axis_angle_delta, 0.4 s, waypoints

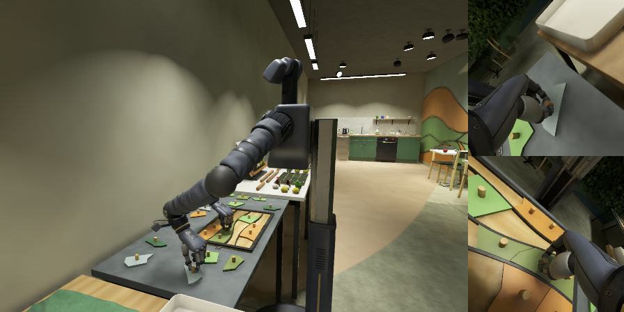R 331 68 834, -1 1 -100, -100 -1 1, 2, tips 16 34 124, 16 59 126, 6 44 65, -11 42 57, -22 42 52. L 314 426 829, 0 0 -100, 99 -17 0, 2, tips 15 -36 124, 16 -61 125, 7 -43 74, -10 -40 65, -22 -39 59. Base. Camera -122 1166 1354, 35 -93 -14, -94 -35 0

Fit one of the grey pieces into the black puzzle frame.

right position: 0.0 -0.1 0.4; rotation: -0.24 -0.17 -0.96 0.3; gripper: 0.8; thumb: 0.0 -0.4 0.0; index: -0.1 0.5 0.0; middle: 0.0 0.0 0.0; ring: 0.0 0.0 0.0; little: 0.1 -0.1 0.1
left position: 0.8 -4.1 4.8; rotation: 0.00 -0.01 1.00 11.7; gripper: 0.0; thumb: 0.1 -0.7 -0.2; index: 0.1 0.7 -0.2; middle: 0.0 0.0 -0.5; ring: 0.0 0.0 -0.4; little: 0.1 0.0 -0.4
base: 0.0 0.0 0.0
